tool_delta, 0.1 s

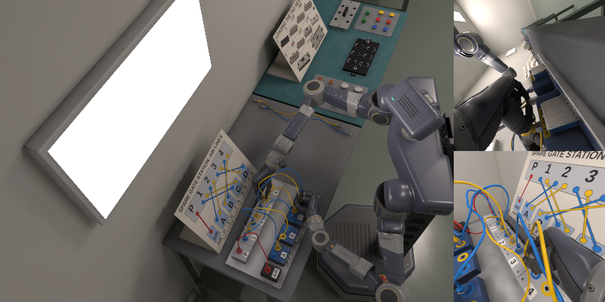R -9 1554 794, 9 82 -56, -99 2 -14, 0, tips 16 38 124, 16 58 125, 6 45 63, -10 43 56, -22 41 51. L 130 1557 791, -71 20 67, -67 9 -74, 0, tips 16 -37 105, 19 -56 108, 7 -45 63, -10 -43 56, -22 -42 51. Base. Camera 1633, -9 83 55, 99 11 0

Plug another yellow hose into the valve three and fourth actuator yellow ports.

R492498510501499501500t500513495i502488496m500500501r500500500l501499500 L504504502499500501500t503488494i503514492m500501501r500501500l500500500 B500500500
